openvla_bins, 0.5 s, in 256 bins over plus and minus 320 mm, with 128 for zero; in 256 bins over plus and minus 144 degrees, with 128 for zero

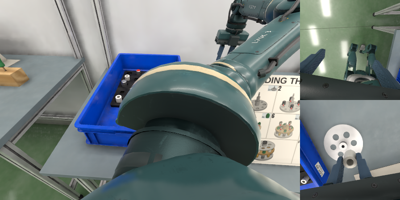R 345 -194 626, 0 74 68, 99 11 -12, 28. L -376 179 -99, 0 74 67, 31 -64 71, 110. Base. Head -72 42. Camera 473, 0 -74 -67

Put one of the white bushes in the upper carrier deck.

128 128 128 128 128 128 0 128 128 128 128 128 128 255 72 118 116 128 128
